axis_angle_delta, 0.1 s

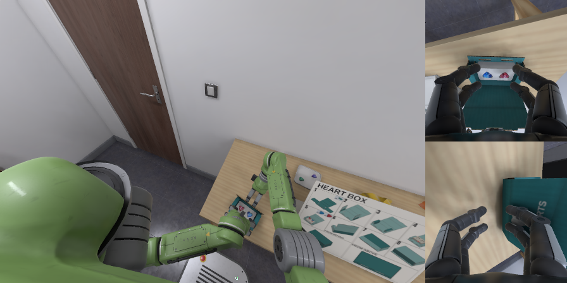R 437 -42 47, -36 9 -93, -90 24 37, 33, tips 18 -24 146, 18 25 147, -18 25 147, -18 -25 147. L 324 -10 65, 47 -12 -88, 25 97 0, 55, tips 19 36 146, 18 -35 146, -18 -36 146, -18 36 146. Base. Head 24 47. Camera 105 33 777, 62 28 -73, 41 -91 0

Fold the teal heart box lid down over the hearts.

right position: 0.0 0.0 0.0; rotation: -0.11 -0.97 -0.22 0.1; gripper: 3.3; index: 0.0 0.0 0.0; middle: 0.0 0.0 0.0; ring: 0.0 0.1 0.0
left position: 1.0 -0.3 -0.1; rotation: 0.40 0.91 0.09 0.7; gripper: 5.6; thumb: 0.0 0.0 0.0; index: 0.0 -0.1 0.0; middle: 0.0 0.0 0.0; ring: 0.0 0.1 0.0
base: 0.0 0.0 0.0
